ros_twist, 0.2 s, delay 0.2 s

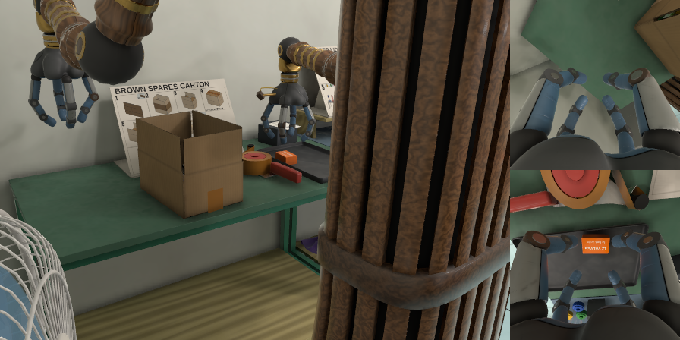R 643 -396 902, 0 0 -100, 56 -83 0, 90, tips 0 -55 179, 55 0 179, 0 55 179, -55 0 179. L 744 292 1034, 7 -2 -100, -9 -100 1, 50, tips 0 35 179, 35 0 179, 0 -35 179, -35 0 179. Base. Camera -439 622 1296, 73 -59 -33, -63 -78 1

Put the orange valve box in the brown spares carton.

right_twist: {linear: {x: -0.001, y: -0.001, z: -0.054}, angular: {x: 0.00, y: 0.00, z: 0.00}}
right_gripper: {position: 0.091}
right_thumb: {thumb_x: 0.000, thumb_y: 0.000, thumb_z: 0.000}
right_index: {index_x: 0.000, index_y: 0.000, index_z: 0.000}
right_middle: {middle_x: 0.000, middle_y: 0.000, middle_z: 0.000}
right_ring: {ring_x: 0.000, ring_y: 0.000, ring_z: 0.000}
left_twist: {linear: {x: 0.000, y: 0.000, z: 0.000}, angular: {x: 0.00, y: 0.00, z: 0.00}}
left_gripper: {position: 0.051}
left_thumb: {thumb_x: 0.000, thumb_y: 0.000, thumb_z: 0.000}
left_index: {index_x: 0.000, index_y: 0.000, index_z: 0.000}
left_middle: {middle_x: 0.000, middle_y: 0.000, middle_z: 0.000}
left_ring: {ring_x: 0.000, ring_y: 0.000, ring_z: 0.000}
cmd_vel: {linear: {x: 0.000, y: 0.000}, angular: {z: 0.00}}
